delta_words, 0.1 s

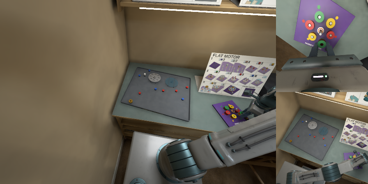R 682 629 290, 0 100 0, 73 0 69, 27. Base. Camera 683, 0 80 60, 100 0 0

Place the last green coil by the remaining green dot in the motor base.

R down 3 close 5 B500500500
